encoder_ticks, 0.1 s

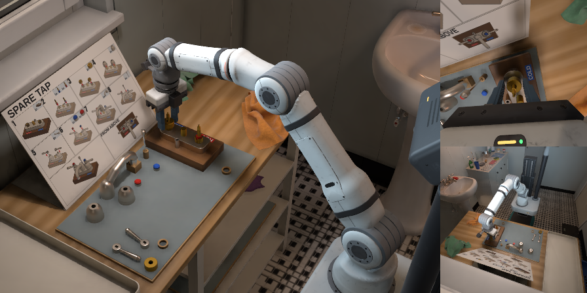R joints 8 40 68 0 72 3, 705 -91 89, 1 1 -100, -19 -98 -1, 39. Torso joints 296. Base. Camera -123 968 1215, 39 -63 -67, -84 -54 1
2141,2502,2817,2053,2869,2080,39,296,0,0,2048

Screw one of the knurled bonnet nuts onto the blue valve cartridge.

2140,2501,2819,2049,2866,1759,39,296,0,0,2048
